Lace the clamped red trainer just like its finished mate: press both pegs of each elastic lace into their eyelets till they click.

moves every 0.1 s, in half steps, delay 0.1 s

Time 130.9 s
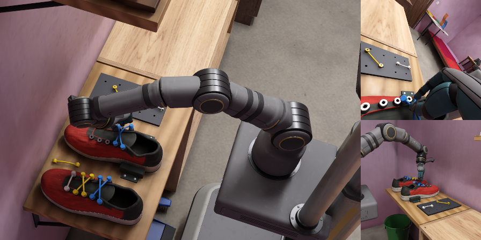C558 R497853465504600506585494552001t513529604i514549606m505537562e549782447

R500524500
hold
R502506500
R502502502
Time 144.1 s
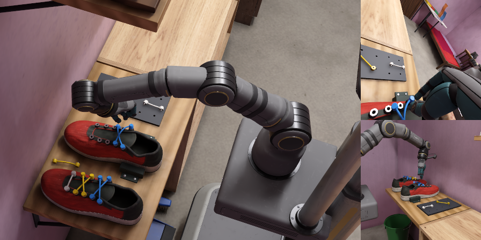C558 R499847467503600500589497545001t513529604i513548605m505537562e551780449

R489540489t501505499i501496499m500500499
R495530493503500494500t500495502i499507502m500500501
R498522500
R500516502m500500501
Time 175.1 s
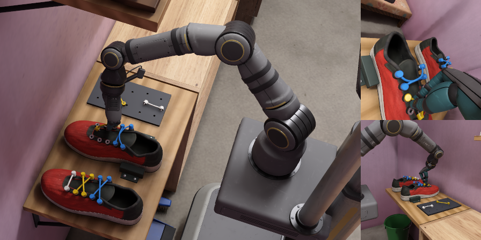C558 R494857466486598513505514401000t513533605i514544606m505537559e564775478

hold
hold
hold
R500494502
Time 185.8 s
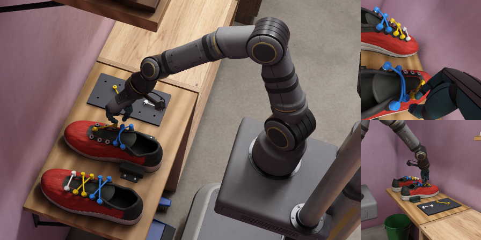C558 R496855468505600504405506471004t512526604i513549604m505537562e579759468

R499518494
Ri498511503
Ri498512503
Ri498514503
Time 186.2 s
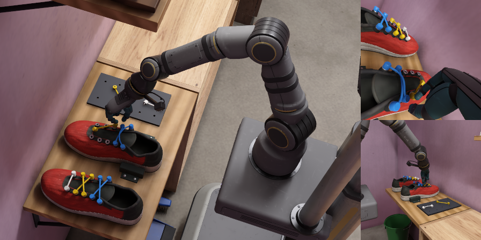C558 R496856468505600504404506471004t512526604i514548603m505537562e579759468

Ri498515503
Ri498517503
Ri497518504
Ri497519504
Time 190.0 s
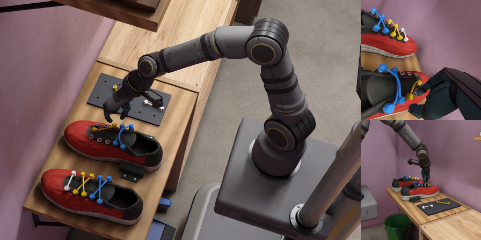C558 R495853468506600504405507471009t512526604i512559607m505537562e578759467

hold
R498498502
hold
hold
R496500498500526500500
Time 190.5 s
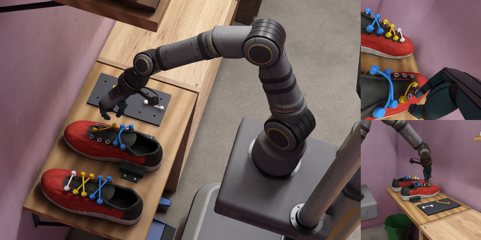C558 R492852469506600504405507471007t512526604i513553606m505537562e577760467

R492500495500554500500
R489500493500580502500
R487500491502588504500
R485498491502592504500e484496394
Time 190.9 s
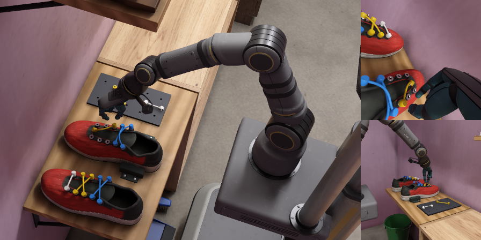C558 R491853468507600501400507501007t512526604i513553606m505537562e577758461

R485498491502592504500e480506388
R483496492502594504500e476518389
R483496492504600504500e471532383
R481494492506608503500e465548382
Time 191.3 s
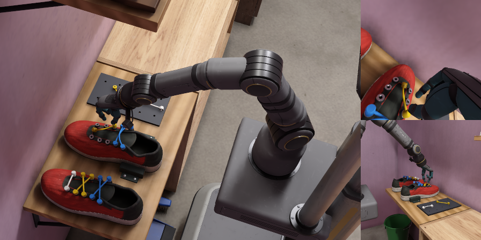C558 R487853467506600498414506551007t512526604i513553606m505537562e573759444

R481494490508614503500e456562389
R481496490508616503500
R481498488508616503500
R483500488506614501500
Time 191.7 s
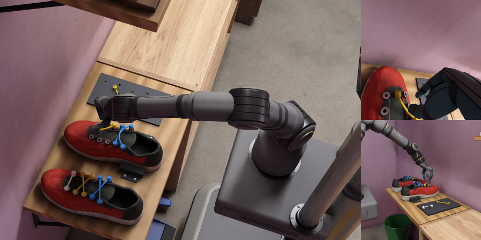C558 R484852467503600497463503593007t512526604i513553606m505537562e567767427

R483500486506604499500
R487500489504588498500
R493500493502558498500
hold
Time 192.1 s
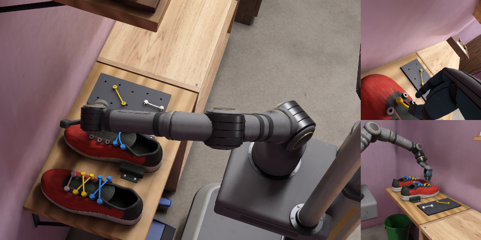C558 R482852466502600499520500598007t512526604i513553606m505537562e556782422

hold
hold
R500500502500500500500
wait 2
R500508504494510503500
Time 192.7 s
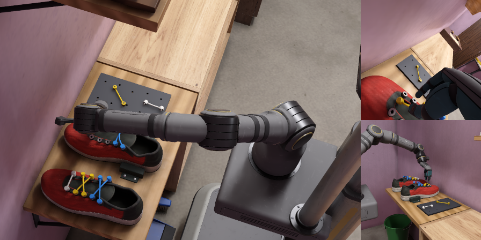C558 R482852465502600499528500596007t512526604i513553606m505537562e553785423

R500516504487518505500
R500524504483524506500
R500528504484522505500
R500528504
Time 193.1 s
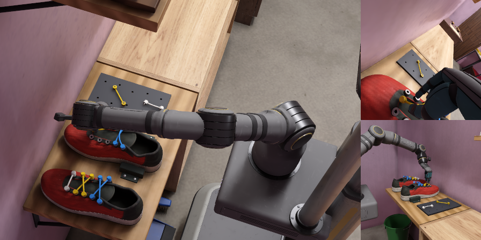C558 R482854466500600494535506593007t512526604i513553606m505537562e552786425

R500526502494508503500
R502518502498502502500
hold
hold
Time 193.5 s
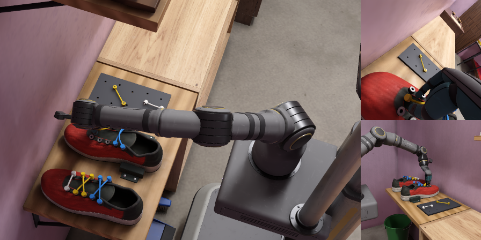C558 R482859466497599489541511590007t512526604i513553606m505537562e550788426

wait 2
Rt500504500i500494500
hold
Ri500494500
Rt500504500i501493499
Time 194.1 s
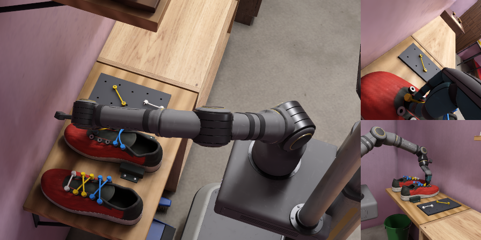C558 R482859466497599489541511590002t512528604i513550606m505537562e550788426

Ri501494499
Rt500504500i501494499
Rt500504500
Rt500505500i501495499
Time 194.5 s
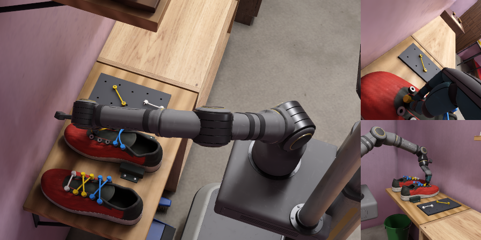C558 R482859466497599489541511590000t513531605i514544606m505537562e550787426

Rt500506499i501494498
Rt500507499
Rt500506498
Rt501509497i502489496m500500498
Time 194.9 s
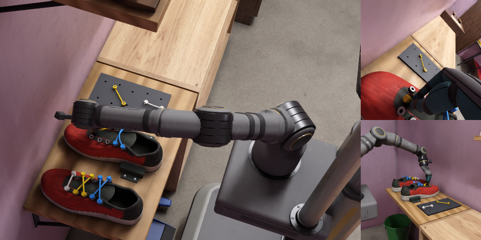C558 R482859466497599489541511590000t513533605i514546606m505537562e550787426

Rm500500497
hold
R500494500500492502500m500500497
R502482498501476506500
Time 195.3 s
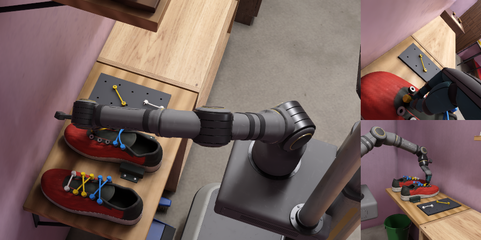C558 R482859466497599489541511591000t513533605i515545606m505537559e550787426

R505474494501450512500m500500497
R509474493498426520500
R511482491496406524500m500500498
R513488491494398526500m500500498
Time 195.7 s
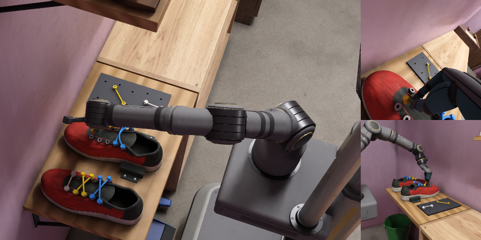C558 R482856465494599489519512597000t513533605i515545606m505537556e556780424

R513494491490394525500
R509500489484394523500
R505500490484402521500
R501500492484418517500
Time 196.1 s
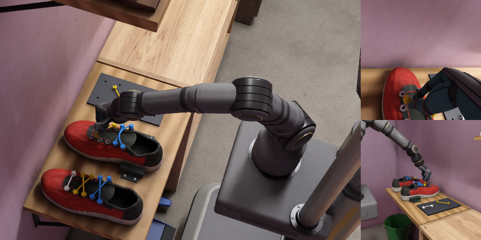C558 R483855461491597476451517586000t513533605i515545606m505537555e568765431

R498496496489442513500
R498496500493468507500
R498496500
hold
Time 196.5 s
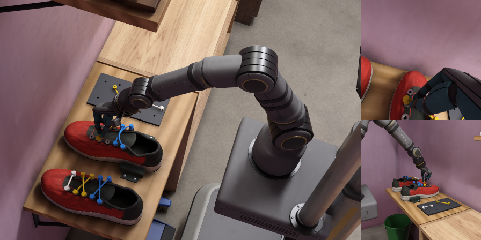C558 R483855459494595468425517564000t513533605i515545606m505537555e571760447

R498498500498500500500
hold
hold
hold
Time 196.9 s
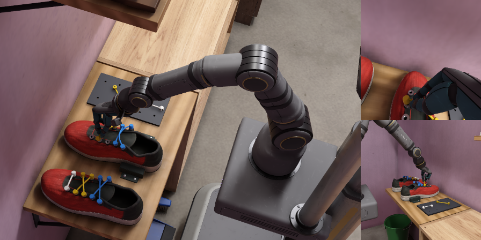C558 R483855459494594467425517564000t513533605i515545606m505537555e572760448

R498504502
R498506504
R498510504
R500510504
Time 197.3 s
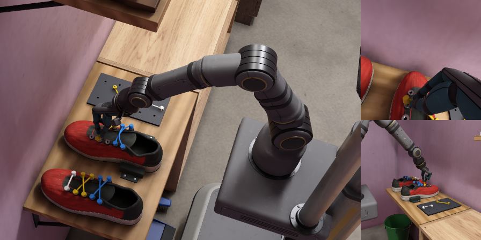C558 R483855459494594467425517564000t513533605i515545606m505537555e571760448

R502508502
hold
R504502500
R504500500
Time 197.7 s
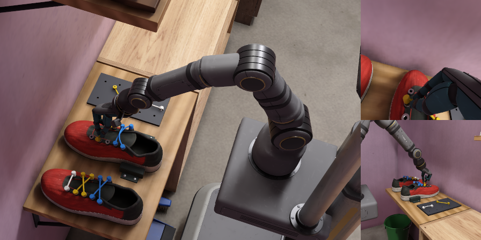C558 R483856459494594467425517564000t513533605i515545606m505537555e570760449

R508500499
R508498499
hold
R504500500
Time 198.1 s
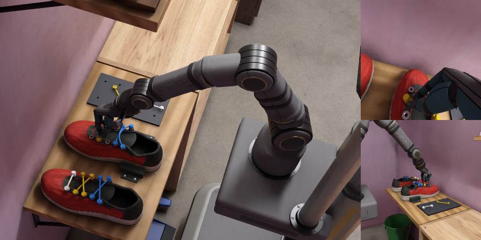C558 R484856459494594467425517564000t513533605i515545606m505537555e571760448

hold
hold
hold
hold
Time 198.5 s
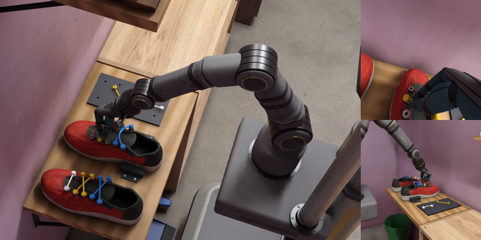C558 R485857459494594467425517564000t513533605i515545606m505537555e571760448

R500498502t500505498i500493498m500500501
Rt500498499i499501499m500500505
Rt500493499i499507499
Rt500494499i499509499m500500505
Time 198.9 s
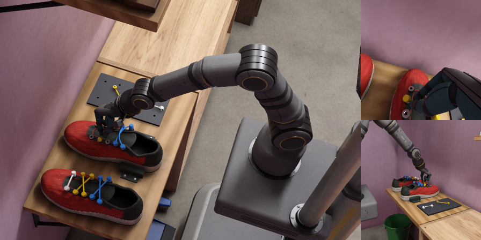C558 R485856459494594467425517564000t513531605i514544606m505537557e571760448

Rt500494500i499510499m500500504
Rt499497501i499505500
Rt500499500
R500498502
R500492502
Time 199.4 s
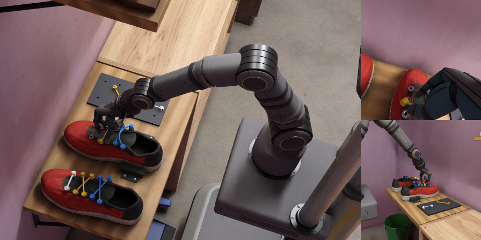C558 R485856459494594467425517564008t513525605i513554605m505537562e571760448

R500484502502500498500
R500478500509508487500
R500476498520516476500
R500482498527524464500
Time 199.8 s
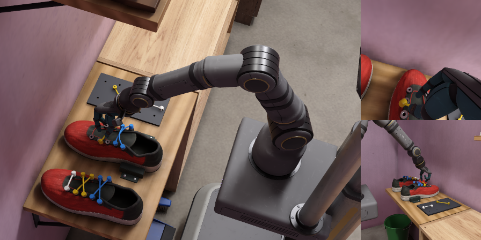C558 R485854459497595470427518566007t513525604i513554605m505537562e572759447

R500486500532526461500
R500492500523520470500
R500496500514510483500
hold
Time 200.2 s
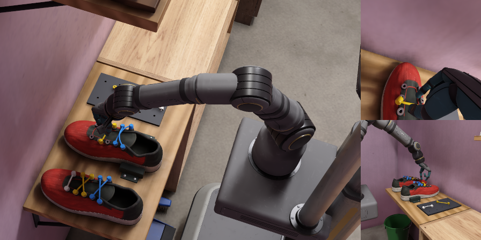C558 R485853459513598484440521577007t513525604i513554605m505537562e568763436

R502500502
hold
hold
R502502482
R503506462
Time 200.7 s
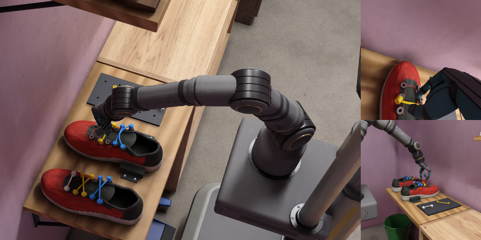C558 R485853459514598485441521578007t513525604i513554605m505537562e568764435

R507512446
R509514445
R507518463
R504518482
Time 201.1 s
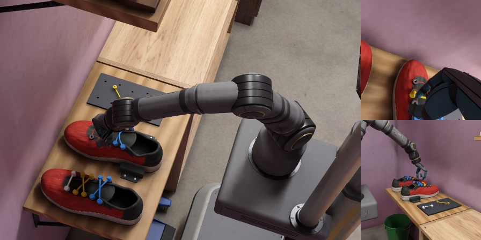C558 R487855451514598485441521578007t513525604i513554605m505537562e568764432

R500514500502500500500
R495508508504500502500
R493500509506500505500
R491496509507500507500
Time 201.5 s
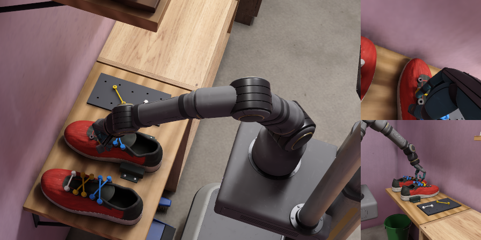C558 R486857450513598486440519578007t513525604i513554605m505537562e568765431

R491494511509500507500
R491496511509500507500
R491498511509500507500
R491500511509500509500
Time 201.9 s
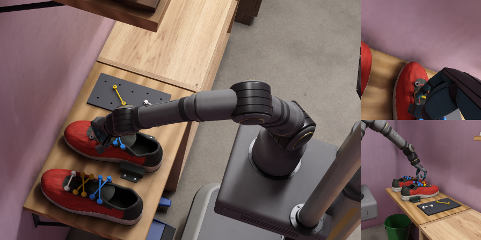C558 R485856452510599491440513579006t513525604i513552605m505537562e568765429

R493502509507500507500
R495502508506500505500
Ri500504501
Ri499505501
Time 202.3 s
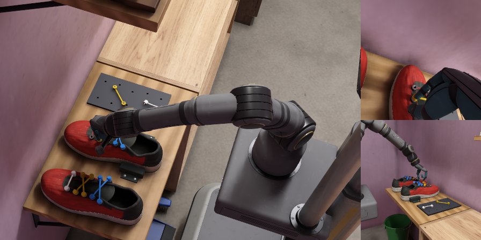C558 R484856453506600495439507579005t513525604i513550605m505537562e568766427

R498498502i499506501
R498494500i499507501
hold
R500498500
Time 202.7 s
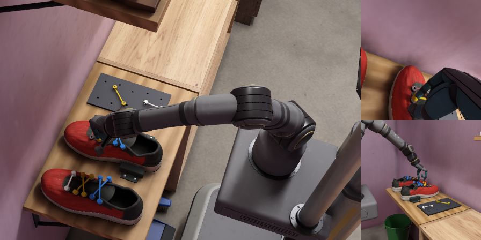C558 R483856453506600496439507579007t513525604i513553605m505537562e568766427

R502504502i500499500
R502508502i500497500
R502510504
R502512504i500498500
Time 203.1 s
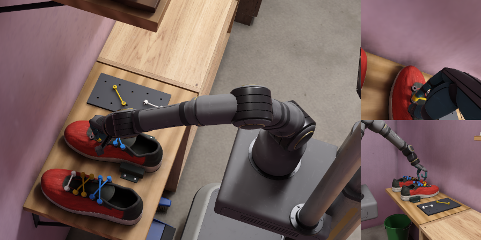C558 R483856453506600496439507579007t513525604i513553605m505537562e568766427

R501512506
R499510508i500503501
Ri499505501
Ri499507502
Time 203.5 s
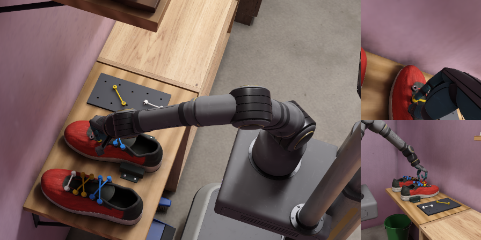C558 R483857454505600496439507579004t513525604i514547604m505537562e568766426

R502508504i499509502
R504508502i498510503
R506510503i498512503
R506512503i498513503
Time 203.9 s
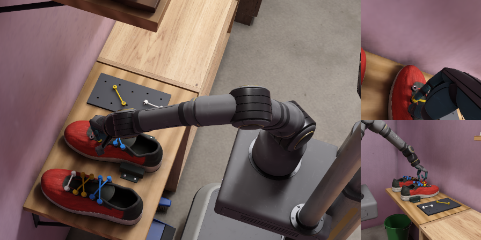C558 R483857454505600496439507579004t513525604i514547604m505537562e568767427

R504514504i498513503
R499514506i498514503
Ri498515503
R499514506i498517503
Ri497518503
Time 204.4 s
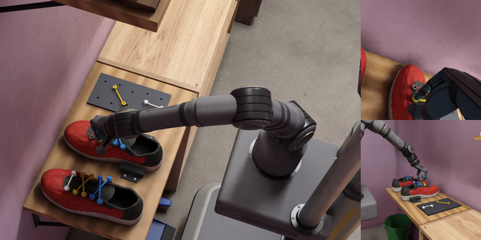C558 R484857454505600496439506579004t513525604i514548604m505537562e568766426

Ri497520503
Ri497521503
Ri497522503
R500510504i497523503
R498504504i497524503
R496496502i497525503
R496492502
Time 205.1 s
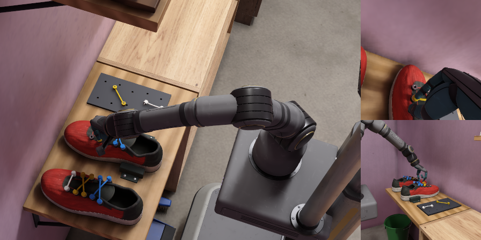C558 R484856453505600496439507579009t513525604i512556606m505537562e568766426

R496488498i499506500
R498486498i501487499
R498490500i502483499
R498498502i502486498
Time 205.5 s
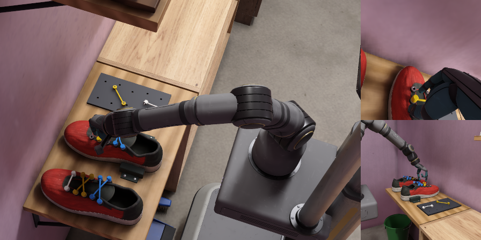C558 R483855453506600496439507579013t513525604i511564607m505537562e568766427

R500504504
R502510504i500497499
R502512504
R502512504
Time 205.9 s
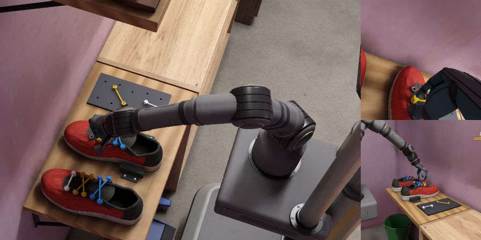C558 R483856453506600496439507579007t513525604i513554605m505537562e568766427

R502510504
hold
R502506504
R502508504i500501501
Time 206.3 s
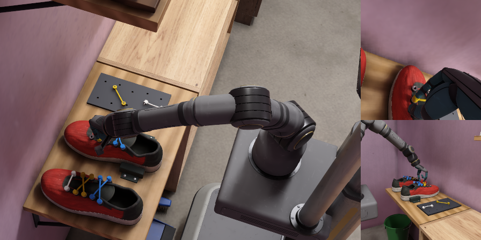C558 R483857454506600496439507579007t513525604i513552605m505537562e568767427

hold
R502510504
R502510502
R504512502i499504501
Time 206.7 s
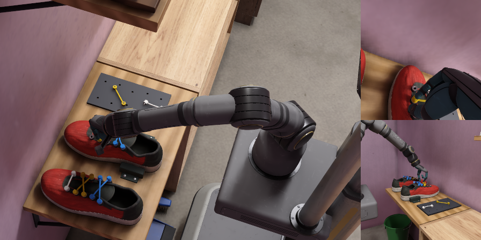C558 R483857454505600496439507579006t513525604i513550605m505537562e567767427

R504512502i499505502
hold
Ri499506502
hold
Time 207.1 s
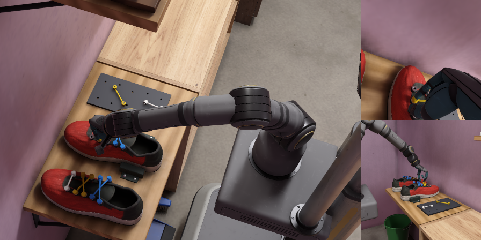C558 R483857454505600496439506579005t513525604i513550605m505537562e567767426

Ri498508501
hold
Ri498509501
R504504498i498509502
R504496498
R506488505i498509502
